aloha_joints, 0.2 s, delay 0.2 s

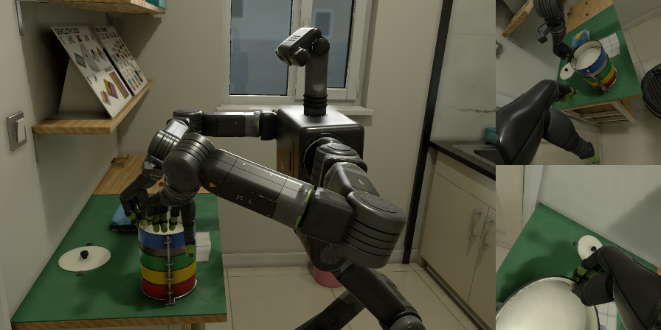R joints 92 12 -88 93 62 -93 96, 488 29 187, -16 7 -98, 95 -26 -18, 0, tips 15 40 123, 21 51 125, 4 50 125, -12 46 121, -28 49 109. L joints 98 82 -79 107 121 -78 -43, 383 335 294, 0 0 -100, -35 94 0, 96, tips 15 12 123, 21 -106 124, 4 -106 125, -13 -107 122, -28 -104 102. Torso joints 279. Base. Camera 377 1108 700, -16 -94 -31, -99 16 3
[1.719, 1.430, -1.379, 1.865, 2.114, -1.366, -0.753, 1.00, 0.015, 0.012, 0.123, 0.021, -0.106, 0.124, 0.004, -0.106, 0.125, -0.013, -0.107, 0.122, -0.028, -0.104, 0.102, 1.599, 0.208, -1.542, 1.627, 1.079, -1.619, 1.681, 0.00, 0.015, 0.040, 0.123, 0.021, 0.051, 0.125, 0.004, 0.050, 0.125, -0.012, 0.046, 0.121, -0.028, 0.049, 0.109, 0.279, 0.000, 0.000, 0.000]

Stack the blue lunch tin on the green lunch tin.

[1.719, 1.430, -1.380, 1.863, 2.114, -1.366, -0.754, 1.00, 0.015, 0.012, 0.123, 0.021, -0.106, 0.124, 0.004, -0.106, 0.125, -0.013, -0.107, 0.122, -0.028, -0.104, 0.102, 1.584, 0.211, -1.545, 1.622, 1.067, -1.603, 1.683, 0.00, 0.019, 0.076, 0.102, 0.018, 0.029, 0.113, 0.005, 0.039, 0.119, -0.012, 0.044, 0.120, -0.028, 0.050, 0.109, 0.279, 0.000, 0.000, 0.000]
